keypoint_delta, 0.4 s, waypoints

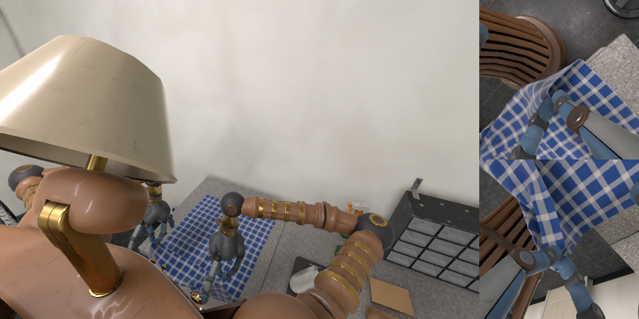R -55 774 418, -13 95 -28, 90 0 -43, 0, tips 0 -9 181, 116 0 177, -1 10 180, -115 0 177. L -356 775 563, -13 95 -28, -90 0 43, 0, tips 0 1 180, 116 0 177, 2 -16 180, -116 0 177. Camera 1837, 0 55 83, 100 -1 0

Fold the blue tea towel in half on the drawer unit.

R512447518512507521512506521t500531479m502459468 L510446522510508524510508524t500471481i500500500m498540470r500500500
